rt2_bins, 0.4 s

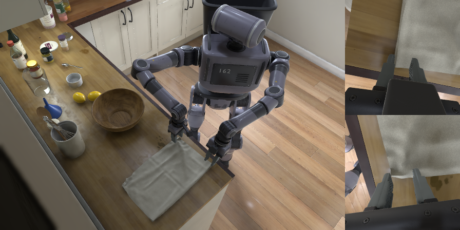R 442 -272 41, 0 0 -100, 78 -62 0, 38. L 569 -105 49, 25 -25 -94, -65 -76 3, 30. Camera 1218 -272 1193, -62 -2 -78, -7 100 2

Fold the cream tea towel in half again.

0 127 127 107 128 128 128 151 130 128 108 126 127 130 175
